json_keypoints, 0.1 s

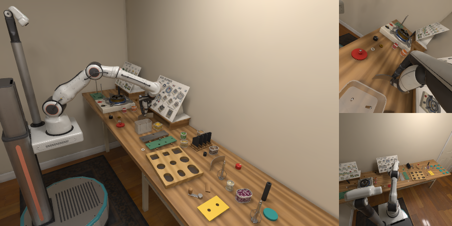R 662 -104 91, 0 1 -100, 2 100 1, 0, tips 22 57 176, 24 75 178, 9 64 90, -15 60 80, -31 59 73. Base. Camera -1 -1356 748, 54 73 -41, 82 -57 5
{"arm": {"points": [662.5, -104.9, 211.2, 662.2, -114.3, 91.2, 662.6, -94.3, 91.3], "thumb": [21.6, 56.8, 176.0], "index": [23.9, 75.2, 178.1], "middle": [9.5, 63.8, 89.5], "ring": [-14.5, 59.9, 79.9], "little": [-30.9, 59.0, 72.5]}, "base": [0.0, 0.0, 0.000]}

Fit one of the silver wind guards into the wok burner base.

{"arm": {"points": [662.6, -104.2, 250.0, 662.4, -113.6, 129.9, 662.8, -93.6, 130.0], "thumb": [23.5, 72.9, 170.4], "index": [26.4, 59.3, 171.8], "middle": [9.2, 63.2, 89.7], "ring": [-14.8, 60.4, 79.5], "little": [-30.1, 58.8, 73.0]}}
